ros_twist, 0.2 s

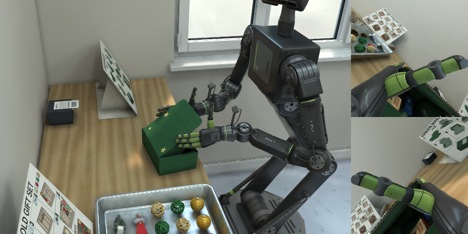R 465 37 948, 60 79 -9, 79 -61 -4, 96, tips 122 2 32, 27 141 99, 7 145 111, -16 138 105, -26 62 112. L 440 116 946, 67 -73 -13, -74 -67 -4, 96, tips 122 -1 32, 25 -139 102, 8 -143 112, -12 -141 101, -30 -110 98. Base. Camera 802 1416 1791, -20 -84 -51, -98 22 2

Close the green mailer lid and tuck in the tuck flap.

right_twist: {linear: {x: 0.000, y: 0.000, z: 0.000}, angular: {x: 0.00, y: 0.00, z: 0.00}}
right_gripper: {position: 0.096}
right_thumb: {thumb_x: 0.000, thumb_y: 0.000, thumb_z: 0.000}
right_index: {index_x: -0.003, index_y: -0.002, index_z: 0.007}
right_middle: {middle_x: 0.000, middle_y: 0.000, middle_z: 0.000}
right_ring: {ring_x: -0.012, ring_y: 0.000, ring_z: 0.001}
right_little: {little_x: -0.005, little_y: 0.009, little_z: 0.000}
left_twist: {linear: {x: -0.002, y: 0.001, z: 0.001}, angular: {x: 0.00, y: 0.00, z: 0.00}}
left_gripper: {position: 0.096}
left_thumb: {thumb_x: 0.000, thumb_y: 0.000, thumb_z: 0.000}
left_index: {index_x: -0.020, index_y: 0.015, index_z: 0.013}
left_middle: {middle_x: 0.000, middle_y: 0.000, middle_z: 0.000}
left_ring: {ring_x: -0.031, ring_y: 0.015, ring_z: 0.020}
left_little: {little_x: -0.020, little_y: -0.012, little_z: -0.009}
cmd_vel: {linear: {x: 0.000, y: 0.000}, angular: {z: 0.00}}
